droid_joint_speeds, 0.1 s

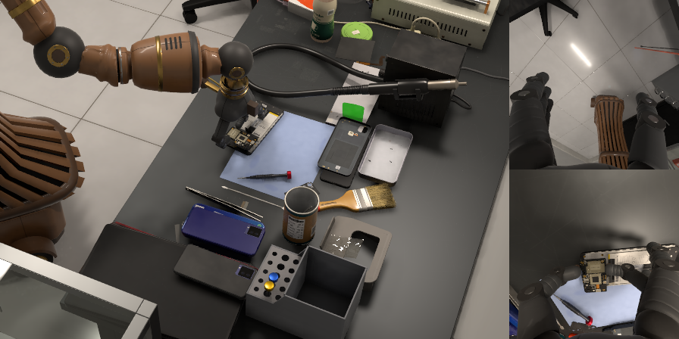R joints 16 36 67 -143 87 130, 509 -534 23, 1 4 -100, 81 59 3, 32, tips 0 -27 129, 23 82 143, 0 22 131, -23 83 142. L joints 49 0 57 0 -106 90, 699 237 192, 0 0 -100, 0 -100 0, 126, tips 0 76 145, 23 -74 147, 0 -74 147, -23 -74 147. Torso joints 808. Camera 52 -1708 1438, 25 58 -77, 93 -37 2

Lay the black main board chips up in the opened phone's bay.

[-0.04, 0.03, 0.01, 0.09, -0.05, -0.02, 0.86, 0.000, 0.000, 0.000, 0.000, 0.000, 0.000, 0.000, 0.000, 0.000, 0.000, 0.000, 0.000, 0.00, 0.00, 0.01, 0.00, -0.01, 0.00, 0.00, 0.000, 0.000, 0.000, 0.000, 0.000, 0.000, 0.000, 0.000, 0.000, 0.000, 0.000, 0.000, 0.000]
